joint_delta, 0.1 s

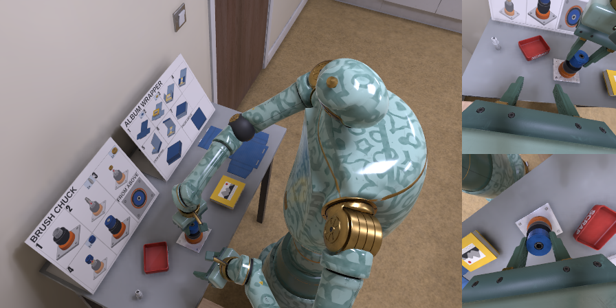R joints 55 0 -74 66 83 -106 135, 446 25 880, -2 -1 -100, 64 76 -2, 42. L joints 25 56 -67 124 19 -54 -112, 394 171 911, 63 -33 -70, -47 -88 -1, 60. Torso joints 430. Base. Camera 298 652 2137, 2 -60 -80, -100 -4 1

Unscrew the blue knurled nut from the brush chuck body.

R502502498502502505383490 B500500500
